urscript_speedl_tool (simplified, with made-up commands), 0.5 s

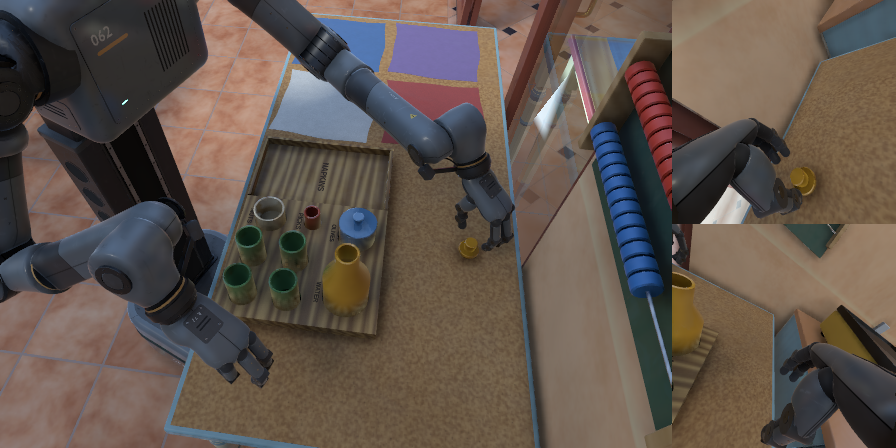R -141 669 249, 1 100 0, 84 -1 -55, 71, tips 17 3 124, 27 90 124, 6 91 125, -13 40 67. L 279 764 531, 0 100 0, -70 0 71, 46, tips 17 -15 123, 26 -78 124, 6 -78 124, -13 -41 67. Base. Camera 836, 0 81 59, 100 0 0

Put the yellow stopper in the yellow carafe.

right: speedl(in_tool([0.000, 0.000, 0.000, 0.00, 0.00, 0.00]), a=5)
right: rq_move(67)
right: set_thumb([0.000, 0.000, 0.000])
right: set_index([0.000, 0.000, 0.000])
right: set_middle([0.000, 0.000, 0.000])
right: set_ring([0.000, 0.000, 0.000])
left: speedl(in_tool([0.001, 0.000, 0.031, 0.00, 0.00, 0.00]), a=5)
left: rq_move(132)
left: set_thumb([0.000, 0.000, 0.000])
left: set_index([0.000, 0.000, 0.000])
left: set_middle([0.000, 0.000, 0.000])
left: set_ring([0.000, 0.000, 0.000])
set_base([0.000, 0.000, 0.000])
